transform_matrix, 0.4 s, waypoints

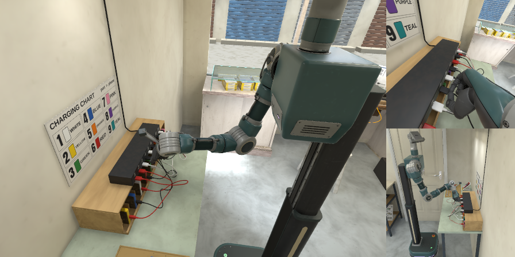R 522 -76 126, 47 4 -88, -2 -100 -5, 0, tips 17 41 107, 19 55 108, 6 43 73, -10 40 65, -21 39 59. Base. Camera 286 590 731, 8 -84 -54, -99 -12 3
matrix: 0.884 -0.019 0.466 0.522 -0.041 -0.998 0.037 -0.076 0.465 -0.052 -0.884 0.126; gripper: 0.000; thumb: 0.017 0.041 0.107; index: 0.019 0.055 0.108; middle: 0.006 0.043 0.073; ring: -0.010 0.040 0.065; little: -0.021 0.039 0.059
base: 0.000 0.000 0.000

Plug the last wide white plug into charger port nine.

matrix: 0.883 -0.012 0.470 0.517 -0.036 -0.998 0.042 -0.067 0.469 -0.054 -0.882 0.134; gripper: 0.004; thumb: 0.017 0.034 0.107; index: 0.018 0.060 0.108; middle: 0.006 0.043 0.074; ring: -0.010 0.040 0.066
base: 0.001 0.000 0.001
